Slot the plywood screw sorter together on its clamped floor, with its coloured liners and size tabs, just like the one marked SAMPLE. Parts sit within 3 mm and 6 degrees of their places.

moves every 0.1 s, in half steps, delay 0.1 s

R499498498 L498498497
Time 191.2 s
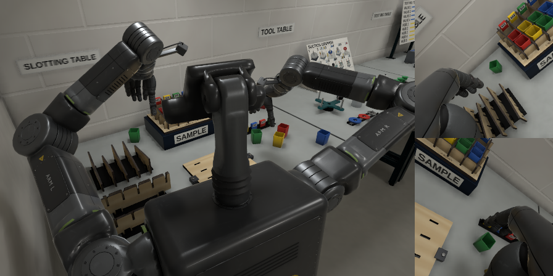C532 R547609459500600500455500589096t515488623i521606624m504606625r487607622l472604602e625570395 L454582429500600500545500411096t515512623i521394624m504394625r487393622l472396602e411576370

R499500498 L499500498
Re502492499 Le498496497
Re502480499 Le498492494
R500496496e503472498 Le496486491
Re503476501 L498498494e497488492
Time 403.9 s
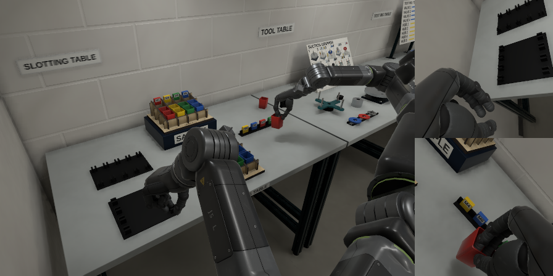C532 R569626490499600501426498568000t515540624i523554625m506554625r490541558l479540552e665583493 L479608351500600500587500451010t515466625i524441625m506441626r490460566l479461560e524591271

R412480426502510503500r499501499l500501499
R412482426502508503500
R412480426502508503500e382472479
R411480424502510503500r500501499l500501499e381468467
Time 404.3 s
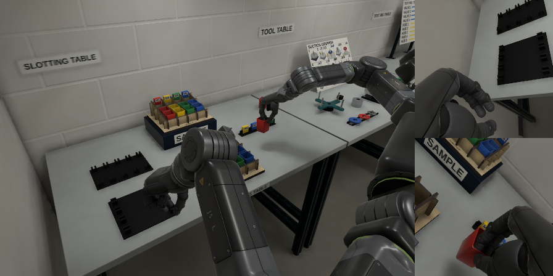C532 R553622477497600503430496572000t515540624i523554625m506554625r490542557l478541552e641577491 L479609351500600500587500451010t515466625i524441625m506441626r490460566l479461560e524592271

R413480425504510502500e382470457
R413478425505508504500e388476451
R413480425503508505500e391482442
R414480427502510503500e396486434
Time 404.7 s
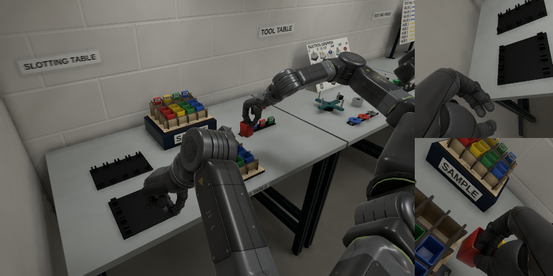C532 R534619461496600506435493576000t515540624i523554625m506554625r490542556l478542551e618572481 L479609351500600500587500451010t515466625i524441625m506441626r490460566l479461560e524592271

R414480427502510503500e399488425
R412482426502510503500e402490415
R413482428505510504500e410494408
R412484423505508504500e413498399
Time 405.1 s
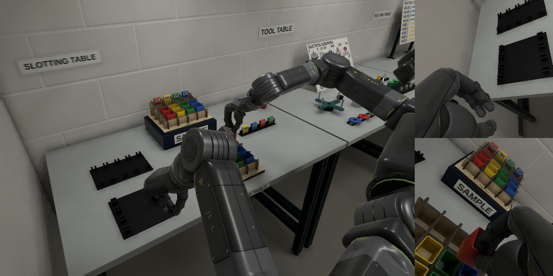C532 R516615446495600507441491580000t515540624i523554625m506554625r490542556l478542551e598570464 L479609351500600500587500451010t515466625i524441625m506441626r490460566l479461560e524592271

R423504433503508505500
R440532448502506503500e442536428
R466556470501504502500e461556461
R486558490e479546485
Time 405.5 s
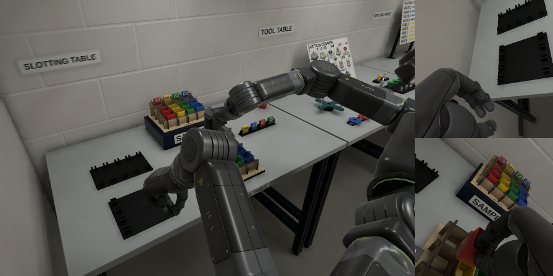C532 R501619434494599510445488583000t515540624i523554625m506554625r490542556l478542551e586576449 L479609351500600500587500451010t515466625i524441625m506441626r490460566l479461560e524592271

R500540500e492528498
R504518502
hold
hold
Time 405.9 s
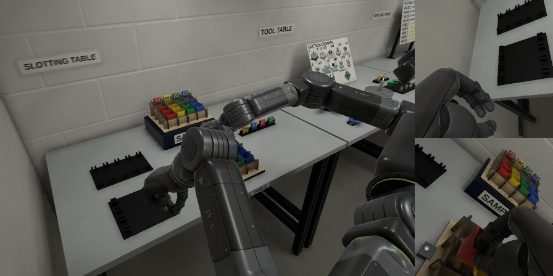C532 R500626433494599510446488583000t515540624i523554625m506554625r490542556l478542551e585580450 L479608351500600500587500451010t515466625i524441625m506441626r490460566l479461560e524591271

hold
hold
hold
R506496501
hold
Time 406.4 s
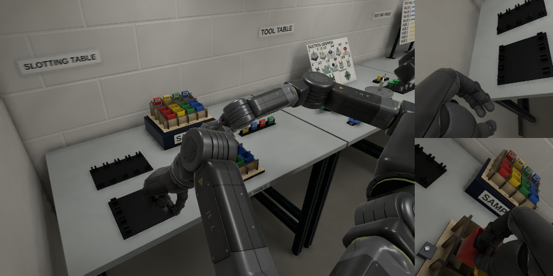C532 R500626433494599510446488583000t515540624i523554625m506554625r490542556l478542551e585580450 L479609351500600500587500451010t515466625i524441625m506441626r490460566l479461560e524591271

hold
hold
R504508500500502500500
R506518498
R504528500499502498500e494526499
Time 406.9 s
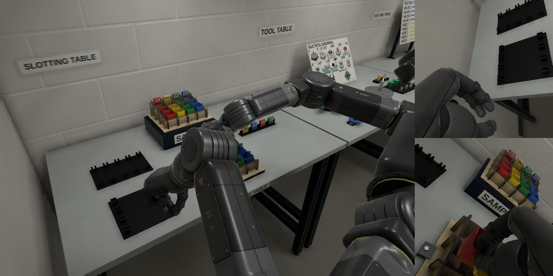C532 R501627433494599510446488584000t515540624i523554625m506554625r490542556l478542551e585581450 L479609351500600500587500451010t515466625i524441625m506441626r490460566l479461560e524591271

R501532502e492538498
R501540502497502499500
R503540501497500499500
R504536502493500497500
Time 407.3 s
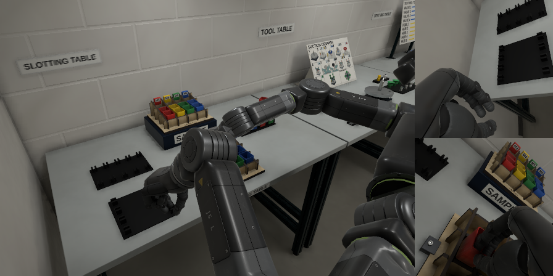C532 R501636433495599509447490584000t515540624i523554625m506554625r490542556l478542551e584588451 L479609351500600500587500451010t515466625i524441625m506441626r490460566l479461560e524592271

R501526502490500495500
R502522503487500494500
R501518502488500493500
R503510501
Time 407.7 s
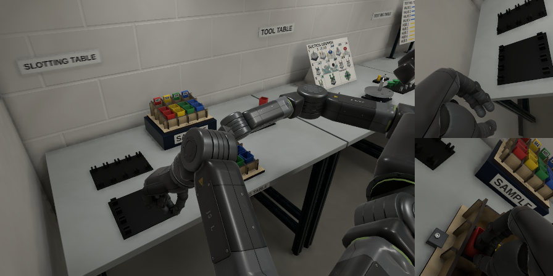C532 R501641433498600502447497585000t515540624i523553625m506554625r490542556l478542551e584591451 L479608351500600500587500451010t515466625i524441625m506441626r490460566l479461560e524592271

R503504501
hold
hold
hold
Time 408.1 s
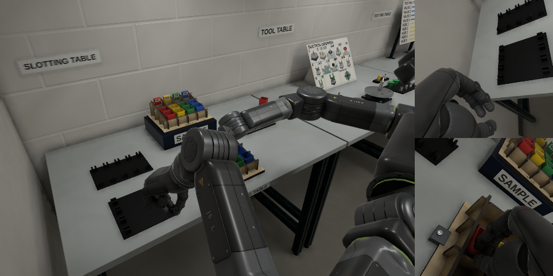C532 R501641433500600500447500585000t515540624i523553625m506554625r490542556l478542551e584592451 L479609351500600500587500451010t515466625i524441625m506441626r490460566l479461560e524592271

Rt500506498i500497499m500497499
Rt501500500i500499500m500499500
Rt500499500i500501500m500501500
Rt500498500i499502500m500502500
Rt500498500i500502500m500502500
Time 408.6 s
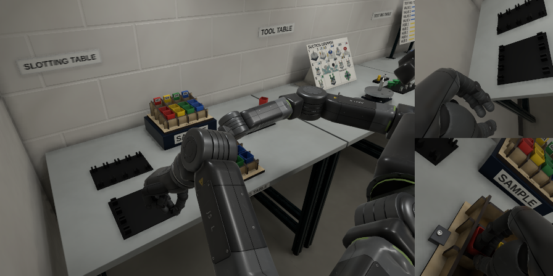C532 R501641433500600500447500585001t515539624i523555625m506555625r490542556l478542551e584592451 L479609351500600500587500451010t515466625i524441625m506441626r490460566l479461560e524592271

Rt500497500i500502500m500503500
Rt500497500
Rt500496501
R504488500t500496501
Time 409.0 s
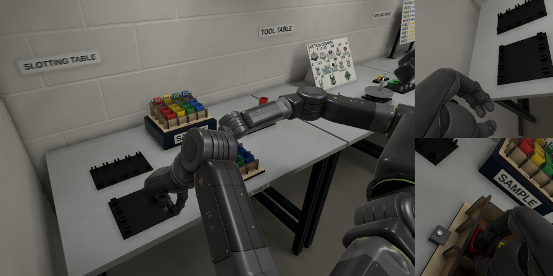C532 R500642433500600500447500585004t515538623i523557625m506558625r490542556l478542551e584592451 L479609351500600500587500451010t515466625i524441625m506441626r490460566l479461560e524592271

R504468500t500496501
R503440501r500500501l500499501
R503416501i500501500r500500503l501498503
R504402500r500499504l501498506e502448489
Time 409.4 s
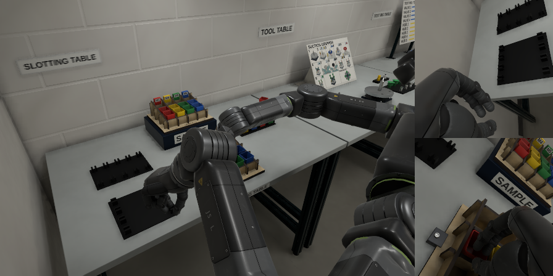C532 R501634434500600500447500585008t515534624i523557625m506559625r490542556l478542551e584587451 L479609351500600500587500451010t515466625i524441625m506441626r490460566l479461560e524592271

R503400498i500502500r500498507l500499503e501444483
R502414499r500500504l500500502e501446480
R503434501r500500503l500500502e504454483
R504456502m500501500r500500502e503462486
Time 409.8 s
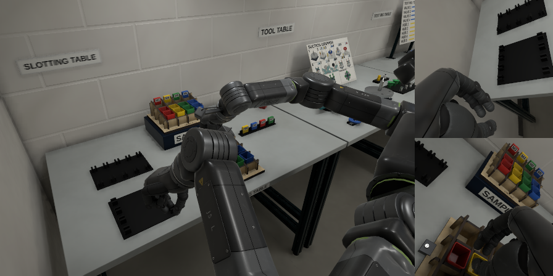C532 R501616433500600500447500585009t515534624i523559625m506559625r490541563l478540556e585576448 L479608351500600500587500451010t515466625i524441625m506441626r490460566l479461560e524592271

Rr500500502
R503492501r500500502l500500502
hold
Rr500499501
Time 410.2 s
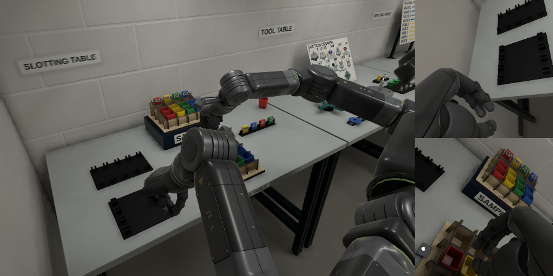C532 R501612433500600500447500585010t515534624i523559625m506560625r490541565l478540558e586574447 L479609351500600500587500451010t515466625i524441625m506441626r490460566l479461560e524591271

Rl501499501 B501499501
B507493509
B518483522
B528473535
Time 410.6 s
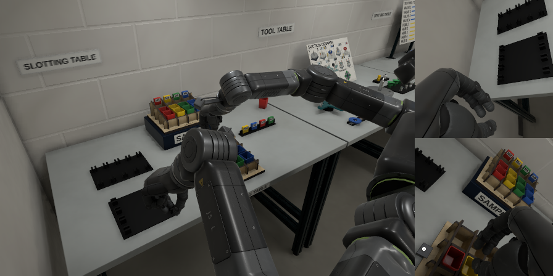C532 R499612433500600501445499584010t515534624i523559625m506560625r490540566l479539560e583574451 L479609350500600500588500453010t515466625i524441625m506441626r490460566l479461560e526591272

B534467542
B533468540
B525476530
B513488516
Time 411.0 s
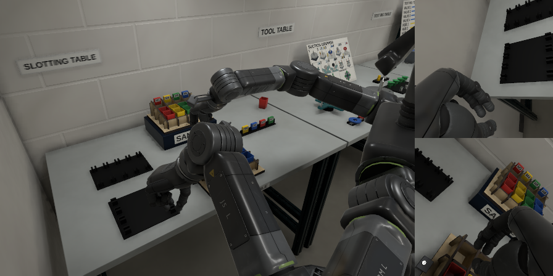C532 R490612439500600500436500577010t515534624i523559625m506560625r490540566l479539560e572574463 L480608355500600499593500463010t515466625i524441625m506441626r490460566l479461560e535591280

hold
hold
hold
hold
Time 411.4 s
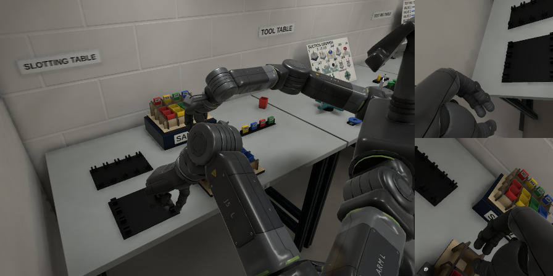C532 R489612436500600501435499576010t515534624i523559625m506560625r490540566l479539560e571573463 L480608351500600501594500465010t515466625i524441625m506441626r490460566l479461560e536592279

hold
hold
hold
hold
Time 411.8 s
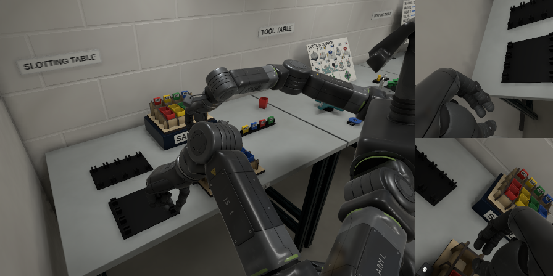C532 R489612438500600500435500576010t515534624i523559625m506560625r490540566l479539560e571574464 L479609353500600500593500464010t515466625i524441625m506441626r490460566l479461560e535591280

hold
hold
R512486518
R524476537500498500500
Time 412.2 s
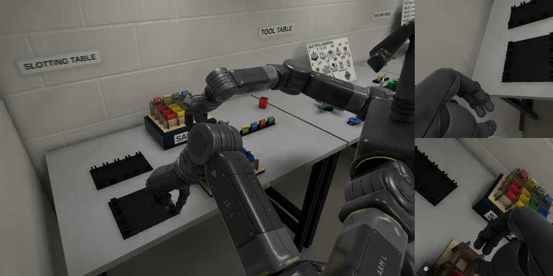C532 R489612437500600500435500576010t515534624i523559625m506560625r490540566l479539560e571573465 L480609353500600500593500464010t515466625i524441625m506441626r490460566l479461560e536591280

R540478562500496500500
R555494581500494500500
R562506596500494500500e556506602
R564512599500494500500e563506597
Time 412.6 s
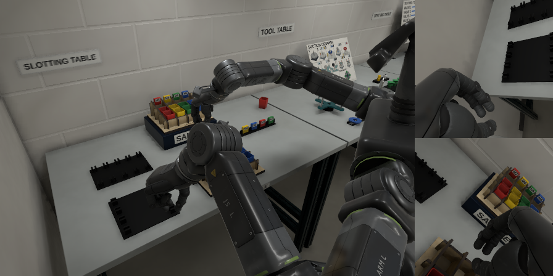C532 R499610453499600501432499574010t515534624i523559625m506560625r490540566l479539560e580573482 L480608353500600500593500464010t515466625i524441625m506441626r490460566l479461560e536591280

R564514599499494498500e568508590
R566518598499492498500
R563516597500492500500
R563516597500494500500
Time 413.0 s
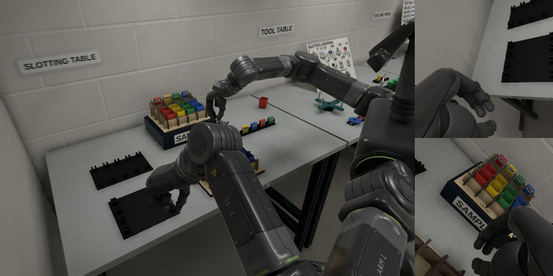C532 R510613471500600500429499571010t515534624i523559625m506560625r490540566l479539560e595576500 L480609353500600500593500464010t515466625i524441625m506441626r490460566l479461560e536592280

R564516599500494500500e585518564
R563516597499494498500e590518558
R564516599499494498500e586520549
R564516599500494500500e593522545
